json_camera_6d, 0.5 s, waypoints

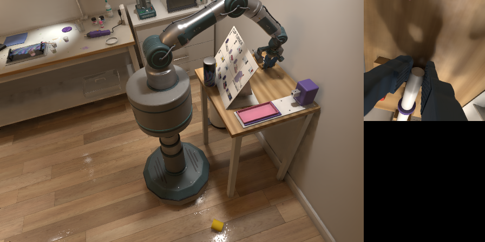R 532 -345 1520, 3 47 88, -95 28 -12, 19. Base. Camera 1843, -10 -65 -75
{"arm": {"position": [0.532, -0.345, 1.520], "rotation": [0.300, 0.840, -0.453, -0.954, 0.278, -0.115], "gripper": 0.019}, "base": [0.000, 0.000, 0.000]}

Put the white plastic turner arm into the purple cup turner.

{"arm": {"position": [0.532, -0.351, 1.515], "rotation": [0.301, 0.840, -0.451, -0.953, 0.280, -0.114], "gripper": 0.000}, "base": [0.000, 0.000, 0.000]}
